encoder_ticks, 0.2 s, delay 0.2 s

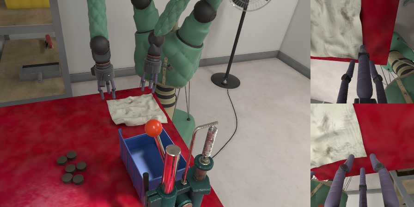R joints -4 46 9 99 -27 30 149, 528 -87 753, 0 12 -99, 87 -50 -6, 46. L joints -18 4 65 98 -78 24 72, 388 54 755, 23 1 -97, -31 -95 -8, 46. Torso joints 155. Camera 1326 480 1442, -74 -30 -60, -42 90 7
1998,2570,2154,3170,1737,2388,3739,46,1846,2096,2788,3165,1166,2318,2866,46,155

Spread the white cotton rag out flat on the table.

1987,2546,2147,3178,1750,2412,3734,46,1847,2124,2709,3169,1423,2350,2985,46,155
